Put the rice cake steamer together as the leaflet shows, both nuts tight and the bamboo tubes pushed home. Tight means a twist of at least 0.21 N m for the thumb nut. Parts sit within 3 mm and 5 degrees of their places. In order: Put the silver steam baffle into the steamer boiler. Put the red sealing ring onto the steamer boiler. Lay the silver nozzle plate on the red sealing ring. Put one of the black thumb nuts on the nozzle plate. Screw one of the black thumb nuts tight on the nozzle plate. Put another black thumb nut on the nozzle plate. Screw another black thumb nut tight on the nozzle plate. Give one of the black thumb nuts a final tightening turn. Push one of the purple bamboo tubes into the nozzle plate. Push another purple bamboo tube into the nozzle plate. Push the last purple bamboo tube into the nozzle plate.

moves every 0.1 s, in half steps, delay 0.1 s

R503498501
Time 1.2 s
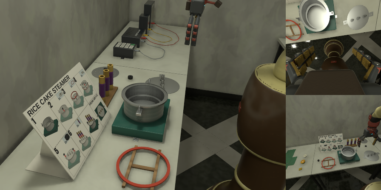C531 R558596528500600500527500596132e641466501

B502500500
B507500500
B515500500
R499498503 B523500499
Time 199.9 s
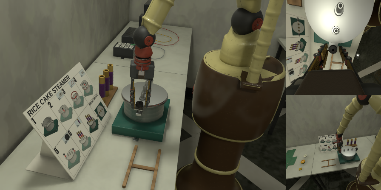C531 R505648479500600500599500512042e557491502

R503496501500390500500
R503496501500388500500
R503496501500388500500
R503496501500390500500
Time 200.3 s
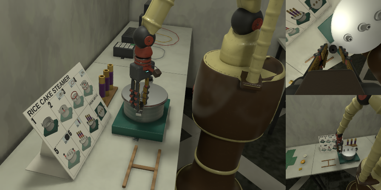C531 R504648479500600500562500578042e557491502

R501498502500390500500
R502498504500390500500
R502498504500390500500
R504496503500390500500
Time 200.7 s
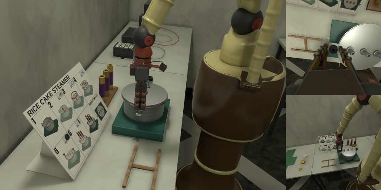C531 R503648479500600500480500598042e557491502

R504496503498390501500
R504496503498390501500
R503498501500390500500
R502496499501390502500
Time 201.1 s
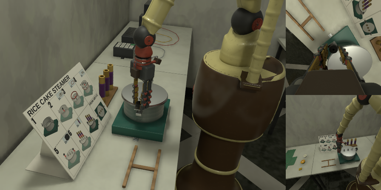C531 R503648478500600500423500563042e557491503

R502496499501390502500
R503496501500390500500
R504498503500388500500
R501498502500388500500
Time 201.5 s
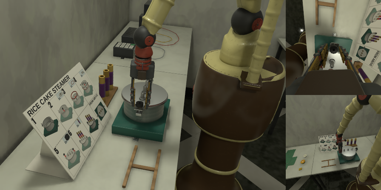C531 R504648477500600500400500491042e557491502

R502496504500390500500
R501496502500390500500
R503496501500390500500
R503498501500390500500
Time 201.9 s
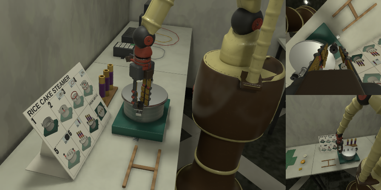C531 R505648477500600500436500423042e557491502

R503496501498406501500
R503496501498446501500
R504496503
R504498503501498502500
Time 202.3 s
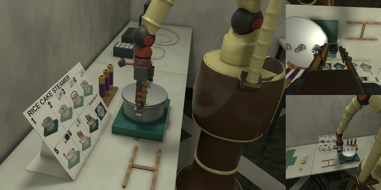C531 R505648477500600500492500400042e557491502

hold
hold
R503496501500500500484
hold
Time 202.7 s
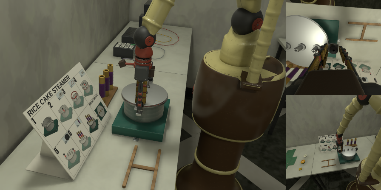C531 R506649477499600500494500400042e557491502

hold
hold
hold
hold
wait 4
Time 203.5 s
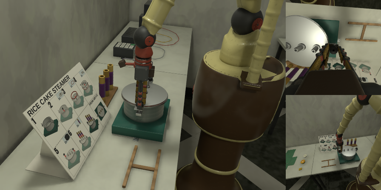C531 R506649477499600500494500400031e557491502

hold
R502496504500500500495
R502496504500504500500
R503496505500532500500
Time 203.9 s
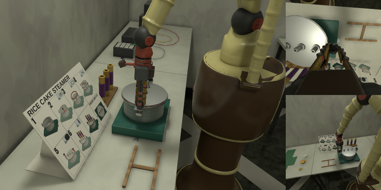C531 R506649477500600500494500400030e557491502

R503496505500566500500
R503496505500590500500
R503496505500598500500
R503496505500598500500
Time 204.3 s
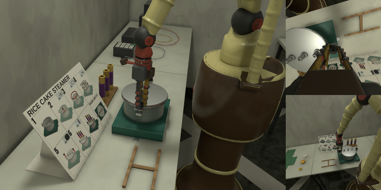C531 R505649476499600500449500414029e557491502

R506496506500598500500
R506496506500598500500
R506496506500598500500
R506496506500598500500
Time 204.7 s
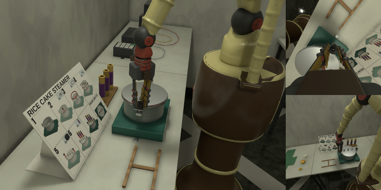C531 R504649476499600500410499457029e557491502

R506496506500598500500
R506496506500598500500
R506496506499598498500
R507496505499598498500
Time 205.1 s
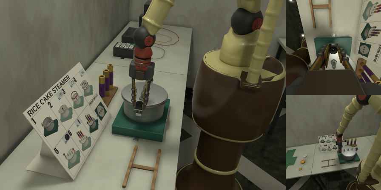C531 R503649477499600500403499524029e557491502

R507496505502598499500
R507496505501598497500
R506496503501598497500
R506496503499598498500
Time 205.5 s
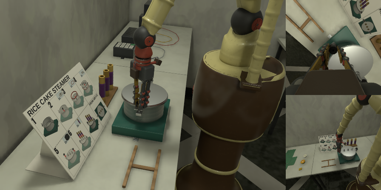C531 R503649478499600500439500580029e557491502

R506496503499598498500
R506496503499598498500
R505496502499598498500
R505496502499598498500
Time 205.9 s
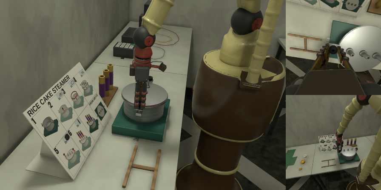C531 R503649479499600500503500600029e557491502

R505496502500598500500
R504496500500598500500
R504496500500598500500
R504496500497598499500
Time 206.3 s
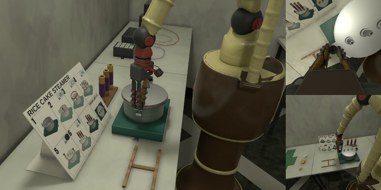C531 R504649479499600500565500576029e557491502

R505496502498598501500
R503496501500598500500
R502496499500598500500
R502496499498598501500
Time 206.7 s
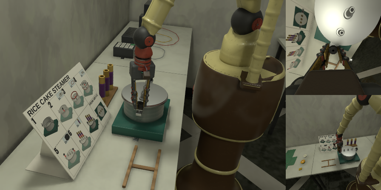C531 R505649479500600500598500517029e557492502

R502498499498596501500
R502496499498596501500
R502496499498594501500
R501496502498566501500
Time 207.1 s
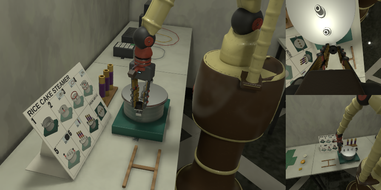C531 R506649479500600500587500451029e557492502

R501496502500530500500
hold
hold
R501496502498500501515
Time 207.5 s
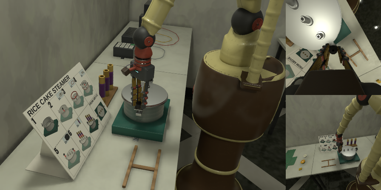C531 R506649478500600500569500428029e557492502

R501496502498500501513
hold
hold
hold
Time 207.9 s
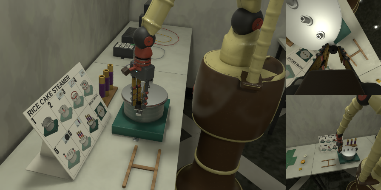C531 R506649478500600500569500428042e557492502

hold
R504496500500496500500
R503498501500464500500
R503498501501424502500
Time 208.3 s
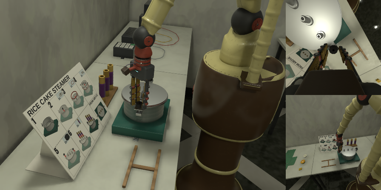C531 R506649478500600500570500428042e557492502

R504498503501398502500
R504496503500390500500
R504496503500390500500
R501496502500390500500
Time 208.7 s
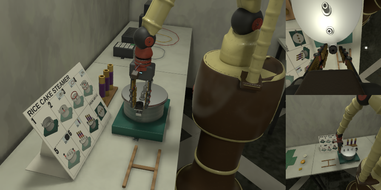C531 R505649479500600500600500492042e557492502

R503496501500390500500
R503496501500390500500
R504496503500390500500
R504498503500388500500
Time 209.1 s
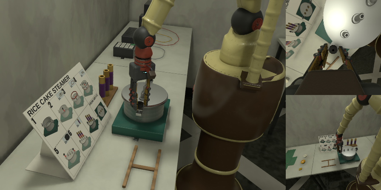C531 R504649479500600500577500564042e557492502

R501496502500388500500
R501496502500390500500
R501496502501390502500
R504496503501390502500
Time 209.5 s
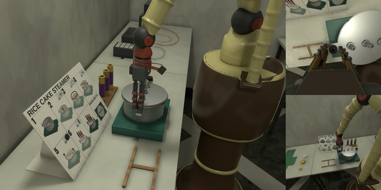C531 R503649479500600500518500598042e557492502

R504496503500390500500
R503496501500390500500
R501498502500390500500
R503496501500390500500
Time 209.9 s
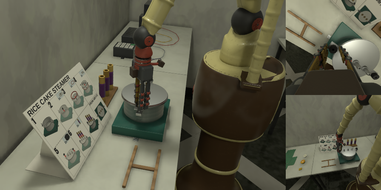C531 R503649478500600500444500583042e557492502

R503496501500390500500
R503496501500390500500
R504496503501390502500
R503496501501390502500
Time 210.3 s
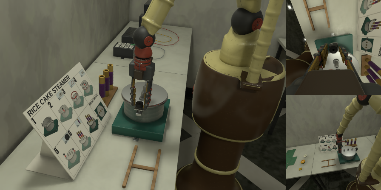C531 R504649477500600500401500511042e557492502

R503496501500388500500
R503498501500388500500
R503498501500390500500
R503498501500390500500
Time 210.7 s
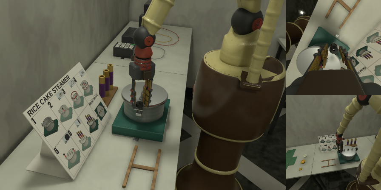C531 R505649477500600500422500437043e557492502

R503496501500390500500
R503496501500392500500
R503496501500424500500
hold
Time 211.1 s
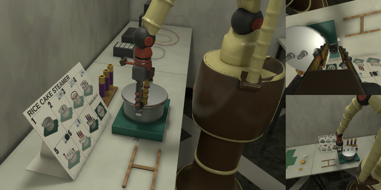C531 R506649477500600500486500401042e557492502

hold
R503496501498500501500
hold
hold
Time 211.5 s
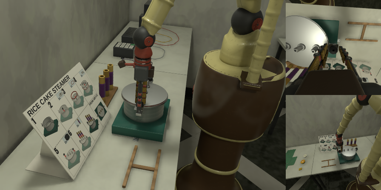C531 R506649477500600500493500400043e557492502

hold
R503498501500500500484
hold
hold
hold
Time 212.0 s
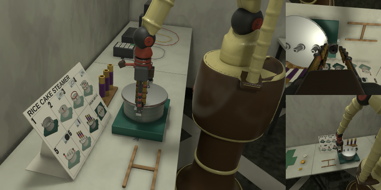C531 R506649477500600500493500400042e557492502

hold
hold
hold
R502496504500500500495
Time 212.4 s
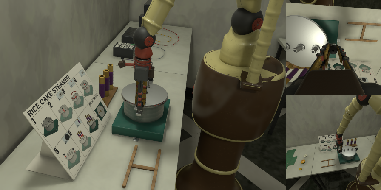C531 R506649477500600500493500400030e557492502

R502496504500514500500
R502496504500550500500
R502496504500580500500
R503496505500596500500
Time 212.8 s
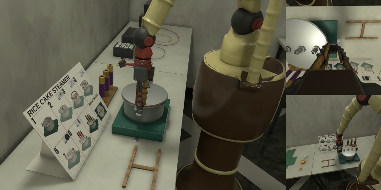C531 R505649477500600500480500402030e557492502

R503496505500598500500
R503496505500598500500
R503496505500598500500
R503496505500598500500
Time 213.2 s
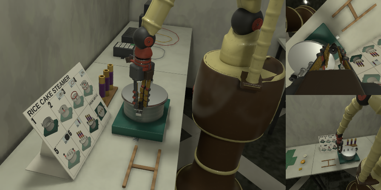C531 R504649476500600500423499436030e557492502

R504496507500598500500
R506496506500598500500
R506496506502598499500
R506496506502598499500
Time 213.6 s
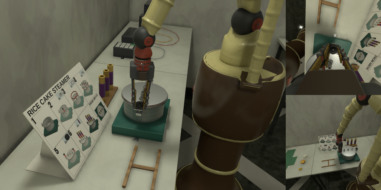C531 R503649476499600499400499507030e557492502

R507496505500598500500
R507496505500598500500
R507496505501598497500
R507496505501598497500
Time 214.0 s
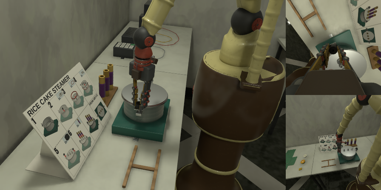C531 R503649477499600500427500568029e557492502

R508494502499598498500
R506494503500598500500
R506494503499598498500
R506494503499598498500
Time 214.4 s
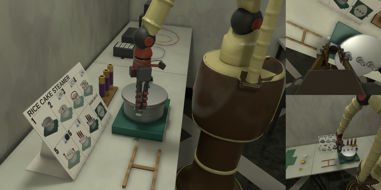C531 R503649478499600500478500598029e557492502

R505494502499598498500
R506494503499598498500
R505494502499598498500
R505496502500598500500
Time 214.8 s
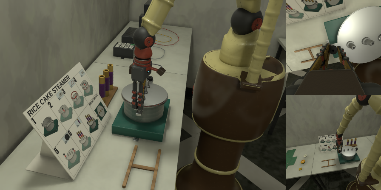C531 R503649479500600500544500590029e557492502

R505496502500598500500
R505496502498598501500
R505494502498598501500
R504494500498598501500
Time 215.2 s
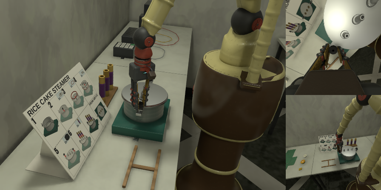C531 R504649480500600500591500542029e557492502

R504494500500598500500
R503494501498598501500
R504496503498598501500
R504496503500598500500
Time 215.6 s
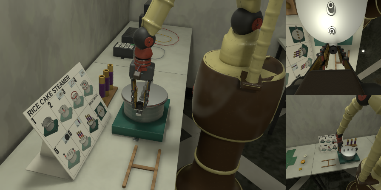C531 R505649479500600500597500475029e557492502

R502496504500584500500
R502496504500548500500
hold
hold
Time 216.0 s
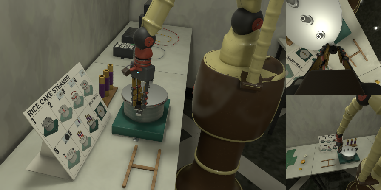C531 R506649478500600500569500428029e557492502

R503496501500500500500
hold
hold
hold
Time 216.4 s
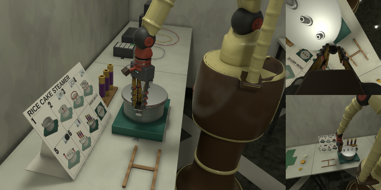C531 R506649478500600500568500427029e557492502

R502496504500500500515
R502496504500500500513
hold
hold
R503496501
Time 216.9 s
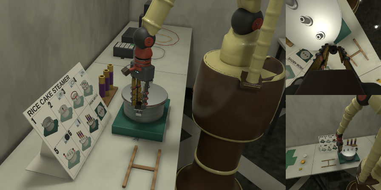C531 R506649478500600500568500427039e557492502

hold
hold
hold
R503496501500498500500
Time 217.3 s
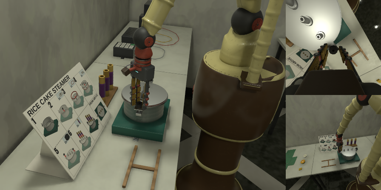C531 R506649478500600500569500427043e557492502

R503496501500472500500
R503496501500430500500
R504496503500400500500
R502496504500390500500
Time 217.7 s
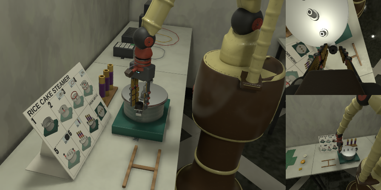C531 R506649479500600500592500460043e557492502

R501498502500390500500
R503498501500390500500
R503496501500390500500
R504494503500390500500
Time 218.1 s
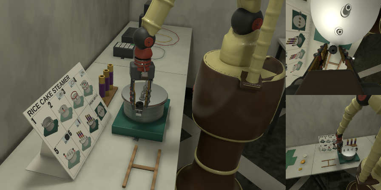C531 R505649479500600500596500527043e557492502

R504494503500390500500
R504496503500390500500
R503498501500390500500
R501498502500390500500
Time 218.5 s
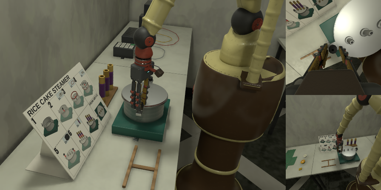C531 R504649479500600500550500587043e557492502

R501498502500390500500
R501496502500390500500
R503496501500388500500
R504496500500388500500
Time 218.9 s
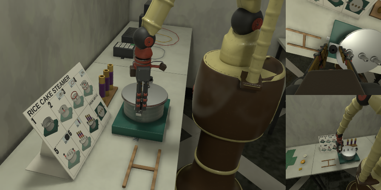C531 R503649479500600500475500597043e557492502

R504496500500390500500
R503496501500390500500
R501496502500390500500
R501496502500390500500
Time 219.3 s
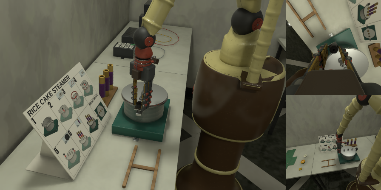C531 R503649477500600500414500551043e557492502

R501496502500390500500
R501498502500390500500
R503498501501390502500
R503498501499390503500
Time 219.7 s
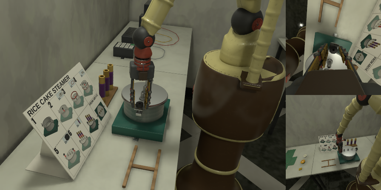C531 R504649477500600500403500476043e557492502

R503496501500390500500
R504496503500390500500
R503496501500390500500
R504498503500390500500
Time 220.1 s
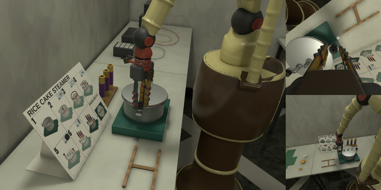C531 R505649477500600500448500415043e557492502

R503496501500416500500
R503496501500458500500
hold
hold
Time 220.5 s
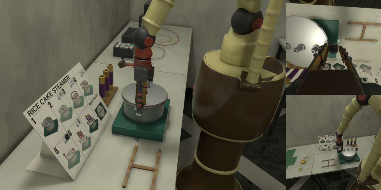C531 R506649477500600500493500400043e557492502

R504498503500500500484
hold
hold
hold
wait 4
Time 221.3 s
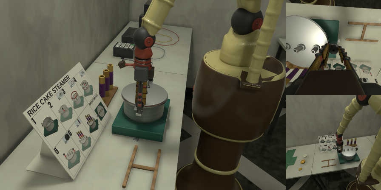C531 R506649477500600500493500400032e557492502

hold
hold
R502496504500500500495
R502496504500518500500
R502494504500544500500
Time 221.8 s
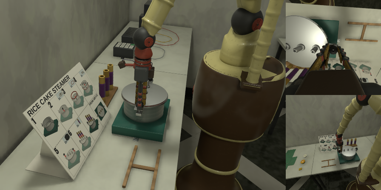C531 R506649477500600500493500400030e557492502

R502494504500564500500
R502494504500570500500
R502494504500572500500
R503496505500572500500
